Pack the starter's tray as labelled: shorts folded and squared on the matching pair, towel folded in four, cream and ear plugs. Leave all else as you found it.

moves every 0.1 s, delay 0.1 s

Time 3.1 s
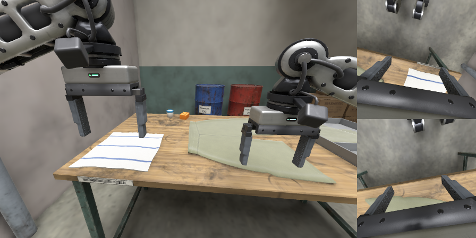C519 R553550314500600500400500506110e607527278 L467531311500600500400500506110e407509288 E504520

hold
E491501
E467504
E434508
E401512
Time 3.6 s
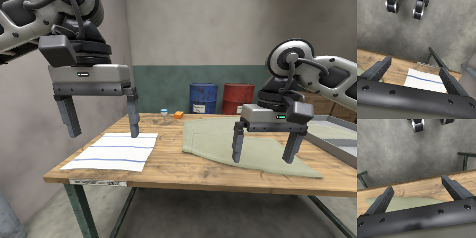C520 R542550320500600500400500495110e600527290 L457530307500600500400500495110e401508277 E497520

E378514
E368515
E373515
E394513
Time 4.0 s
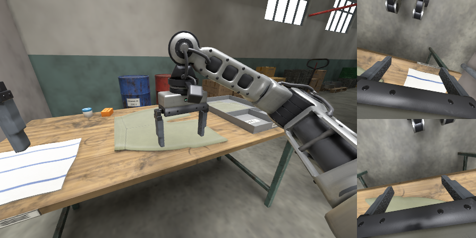C524 R488548328500600500417500444110e553525332 L422529274500600500417500444110e389507218 E466524

E427509
hold
hold
hold
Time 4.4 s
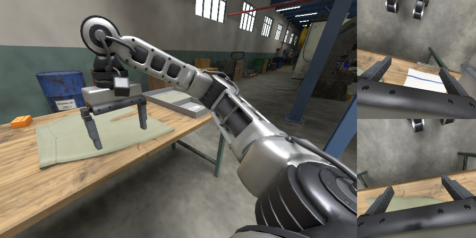C526 R463548322500600500434500425110e525524342 L412528253500600500434500425110e394506191 E452526

hold
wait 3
R500499500 L500499500
R500496500e500496500 L500496500e500496500
R500491500e500491500 L500491500e500490500
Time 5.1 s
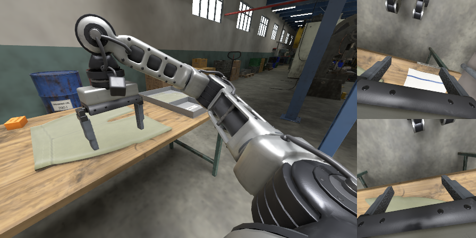C526 R463547322500600500434500425110e524524342 L412528252500600500434500425110e394506191 E451526

R500486500e500486500 L500486500e500486500
R500482500e500482500 L500482500e500483500
R500478500e499479500 L500478500e500480501
R500474500e499477500 L500474500e501477501
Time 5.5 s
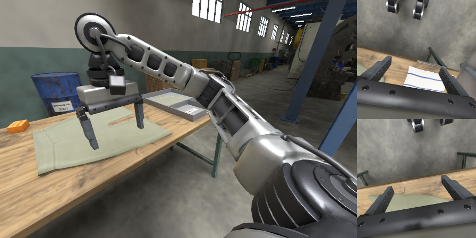C526 R463547322500600500434500425110e524524342 L412527252500600500434500425110e394506191 E451526

R500476500e499477500 L500476500e501477501
R500478500e500478500 L500478500e501478500
R500481500e500480500 L500481500e500480500
R500480500e500480500 L500481500e500480500
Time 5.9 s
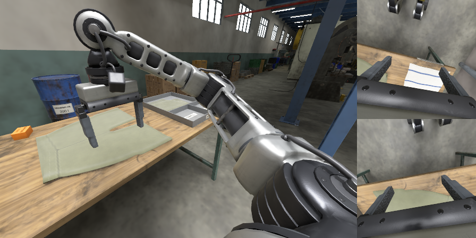C526 R463546322500600500434500425110e524524342 L412526252500600500434500425110e395505191 E451526

R500479500e500480500 L500480500e500480500
R500480500e500480500 L500480500e500480500
R500480500e500480500 L500479500e500480500
R500481500e500480500 L500480500e500480500
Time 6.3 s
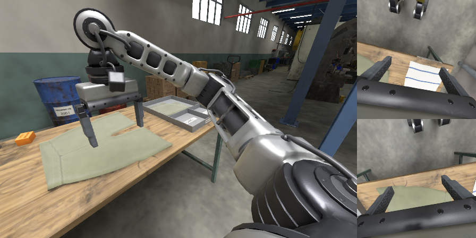C526 R463546322500600500434500425110e524524342 L412526252500600500434500425110e395505191 E451526

R500481500e500480500 L500481500e500480500
R500480500e500480500 L500480500e500480500
R500480500e500480500 L500480500e500480500
R500481500e500481500 L500481500e500480500
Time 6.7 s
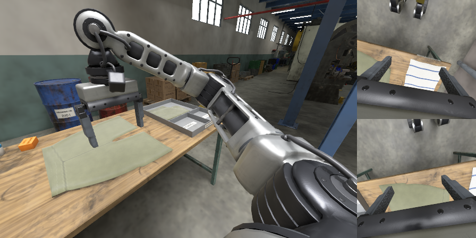C526 R463546322500600500434500425110e524523342 L412526252500600500434500425110e395505191 E451526

R500481500e500480500 L500481500e500480500
R500479500e500480500 L500480500e500480500
R500480500e500480500 L500481500e500481500
R500482500e500481500 L500481500e500481500
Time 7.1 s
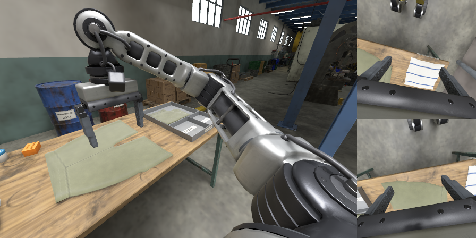C526 R463546322500600500434500425110e524523342 L412526252500600500434500425110e395505191 E451526

R500482500e500481500 L500481500e500481500
R500481500e500481500 L500480500e500481500
R500480500e500481500 L500481500e500481500
R500480500e500481500 L500481500e500481500
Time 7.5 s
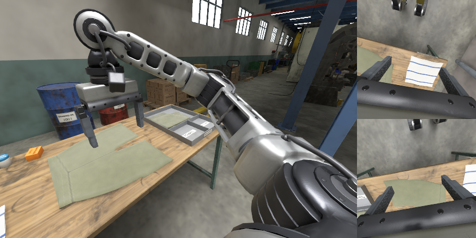C526 R463546322500600500434500425110e524523342 L412526252500600500434500425110e395505191 E451526

R500482500e500481500 L500482500e500481500
R500483500e500482500 L500483500e499482500
R500485500e501483501 L500485500e499482499
R500489500e501486501 L500489500e499486498
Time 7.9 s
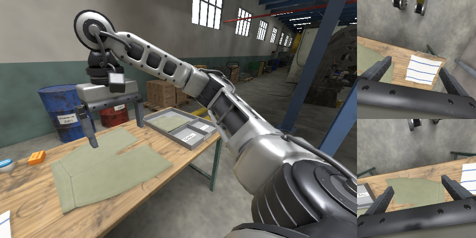C526 R463547322500600500434500425110e524524342 L412527252500600500434500425110e394506191 E451526

R500495500 L500494500
hold
hold
hold
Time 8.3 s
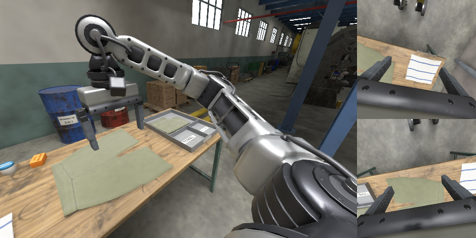C526 R463548322500600500434500425110e524524342 L412528252500600500434500425110e394506191 E451526

hold
R500499500
L500500500 E507504
E529515
E558531
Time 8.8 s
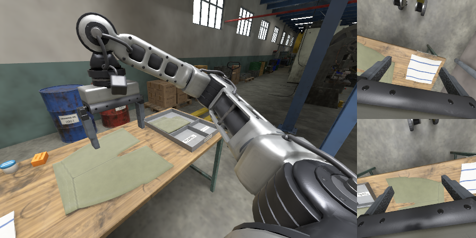C527 R466547323500600500431500427110e528524342 L413527256500600500431500427110e393505195 E453527

E581543
E585546
E567536
hold
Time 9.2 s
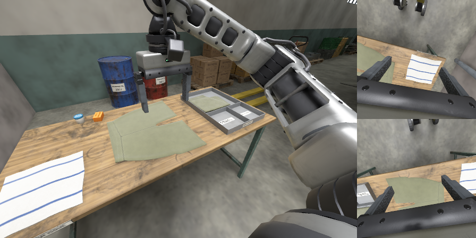C537 R500543330500600500411500454110e565520327 L428523284500600500411500454110e389501233 E473537

hold
hold
hold
hold
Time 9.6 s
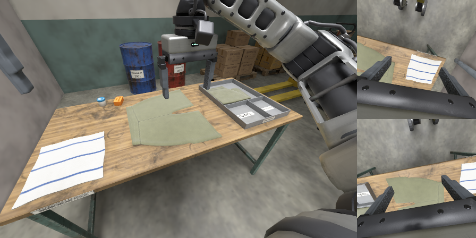C539 R506542331500600500409500459110e570519324 L431523288500600500409500459110e389500240 E476539

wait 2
E507509
E526532
E551563
E572589
E579598
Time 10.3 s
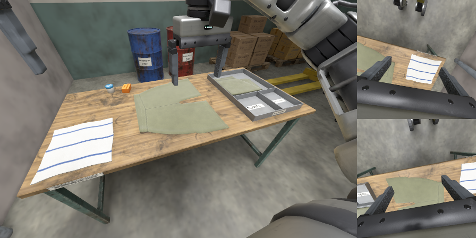C548 R519539331500600500404500471110e582516316 L439519298500600500404500471110e391497256 E483548

E569585
E544555
hold
hold
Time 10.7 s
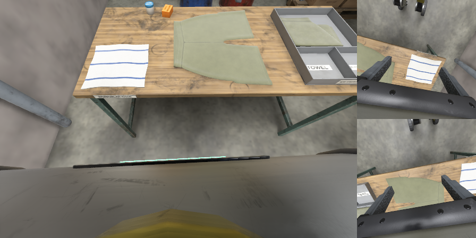C567 R546533328500600500400500498110e602510296 L460513318500600500400500498110e402491290 E499568

hold
hold
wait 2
B501500500
B509500499
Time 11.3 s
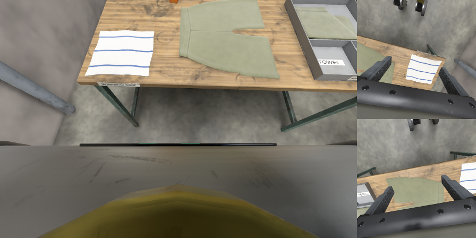C568 R547532327500600500400500499110e603509295 L461513319500600500400500499110e403491291 E500569

B523500497
B538500494
B549500493
B555499492
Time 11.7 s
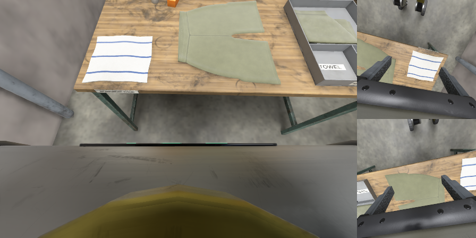C568 R547532327500600500400500499110e603509295 L461513319500600500400500499110e403491291 E500569

B554499492
B548500493
B536500495
B521500497
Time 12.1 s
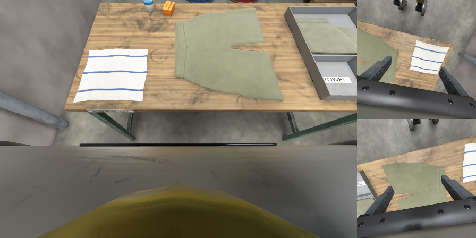C569 R547533327500600500400500499110e603509294 L461513319500600500400500499110e403491291 E500569

hold
hold
hold
hold
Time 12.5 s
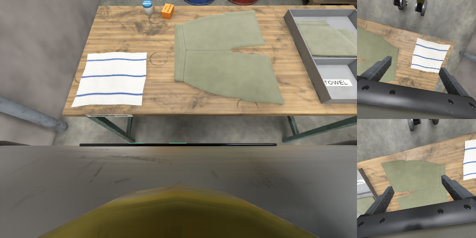C568 R547532327500600500400500499110e603509295 L461513319500600500400500499110e403491292 E500569

hold
hold
hold
R500501500 L500501500
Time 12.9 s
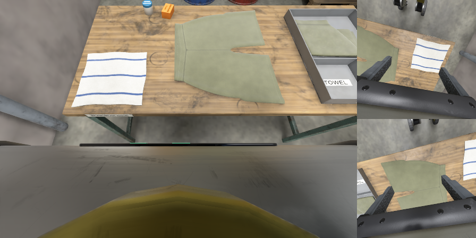C568 R547532327500600500400500499110e603509295 L461513319500600500400500499110e403491291 E500569

R500507500e500507500 L500507500e500507500
R500515500e500515500 L500515500e500515500
R500522500e500521500 L500522500e500521500
R500526500e501524500 L500526500e499524500
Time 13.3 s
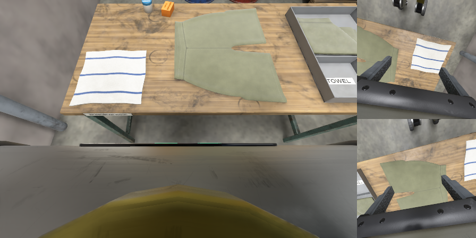C568 R547533327500600500400500499110e603510295 L461514319500600500400500499110e403491291 E500569

R500525500e501524500 L500525500e499524500
R500522500e500522500 L500522500e500522500
R500522500e500522500 L500522500e500522500
R500520500e500521500 L500520500e501521500
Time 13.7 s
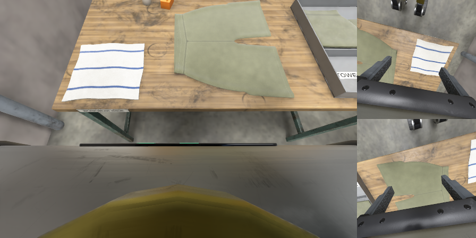C568 R547534327500600500400500499110e603510295 L461514319500600500400500499110e403492291 E500569

R500513500e499516501 L500513500e502516500
hold
hold
hold
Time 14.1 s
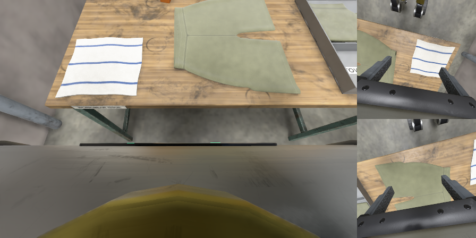C568 R547532327500600500400500499110e603509295 L461513319500600500400500499110e403491291 E500569

hold
hold
E497496
E480477
E457449
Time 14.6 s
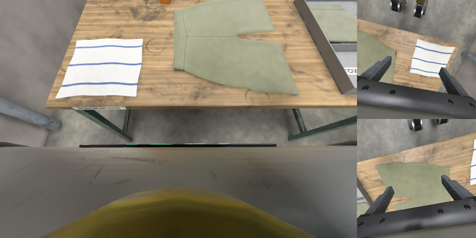C567 R545533328500600500400500497110e602510297 L460513317500600500400500497110e402491289 E499567

E438428
E437427
E455448
hold
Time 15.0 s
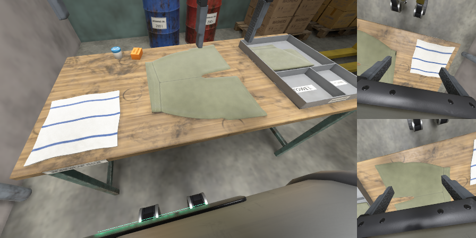C551 R521538331500600500404500473110e584515315 L441518300500600500404500473110e392496258 E485551

hold
hold
hold
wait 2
R506501501500503500500e507496496 L503503504500497500500
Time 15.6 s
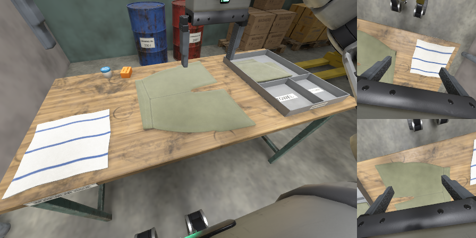C548 R518539331500600500405500470110e581516317 L439519298500600500405500470110e391497255 E483549

R513501503500506500496e514493492 L506506509500493500496e505495502
R517501503500509500500e517492490 L507509511500491500500e506492500
R517502502500510500497e518492489 L507510511500491500495e506491500
R518503502500510500500e518493488 L507512512500490500500e507490501
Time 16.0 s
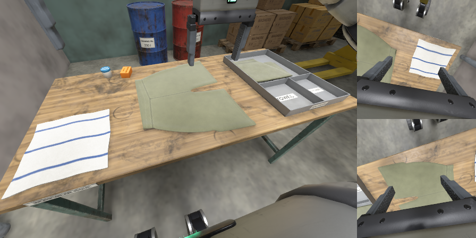C548 R523539332500600500402500480103e588512313 L441522301500600500408500460103e393494255 E483549

R520504503500511500497e519494487 L508513513500489500497e508491502
R522506504500512500500e519496486 L509514513501488500500
R522508504500512500496e519498486 L509516513501487500496
R522511503500513500500 L509519514500486500500
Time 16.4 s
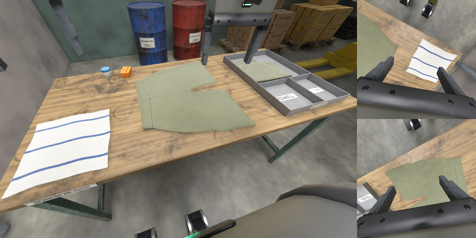C548 R532541334500600500400500497096e596510307 L444527307500600500417500445096e397492257 E483549

R522513503500514500496 L509521515500486500496
R523515504500515500500 L510523516500485500500
R525516504500516500496 L510525516500484500496
R525518503500516500500 L509526516500484500500
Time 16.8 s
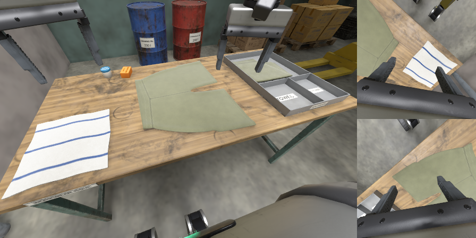C548 R542547335500600500402500519088e604515301 L449537314500600499431499428088e400495263 E483549

R525521502500516500496 L509528515501484499496e508506511
R524522504500516499500 L511530516501484500500
R523524505500516500496 L513530516500484500496
R522526506500517500500 L512532516500483500500
